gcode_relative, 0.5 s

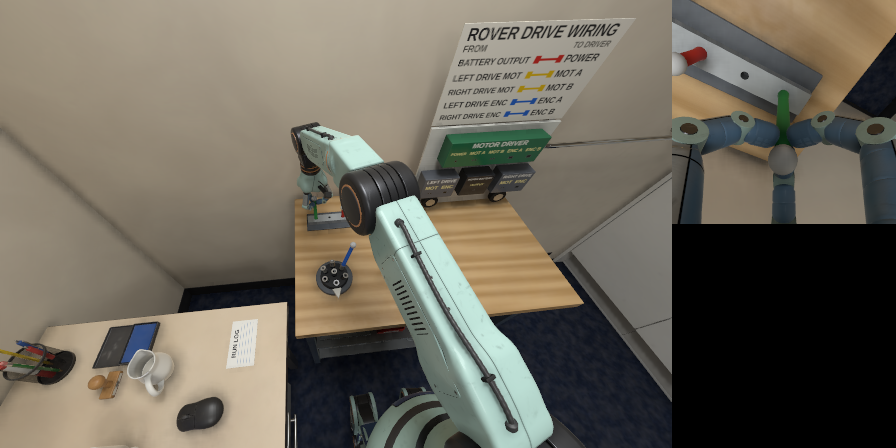R 635 217 102, 0 0 -100, 2 100 0, 7, tips 0 -13 131, 10 6 131, -9 5 131. Base. Camera 47 202 726, 62 -6 -78, -10 -99 0

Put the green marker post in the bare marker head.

G91 G1 X0.2 Y0.0 Z21.0 A0.0 B0.0 C0.0 S0.0
